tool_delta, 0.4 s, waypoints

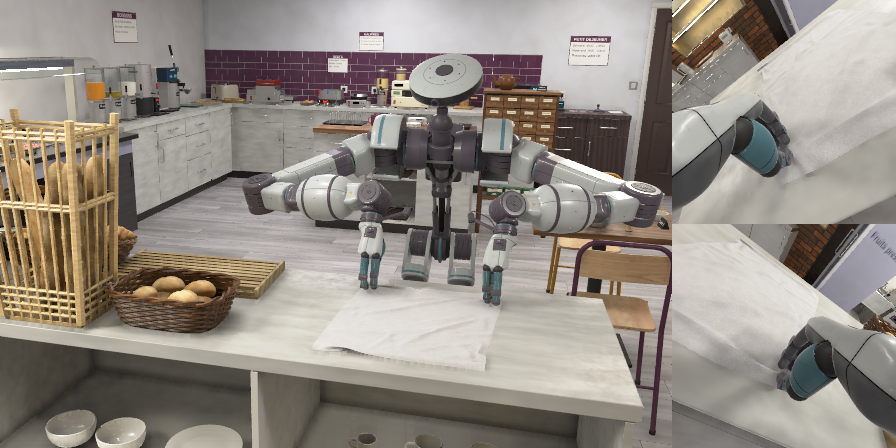R 115 665 1791, 1 100 4, -25 4 -97, 10, tips 22 48 149, 30 75 152, 6 82 152. L 435 665 1690, 1 100 3, 28 -3 96, 10, tips 23 -48 149, 29 -75 152, 6 -82 152. Camera 1599, 0 27 96, 100 -1 0

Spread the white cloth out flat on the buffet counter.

R500500502500500500508t499493502i500503501m500500501 L500500501500500500503t499504503i500499502m500502501
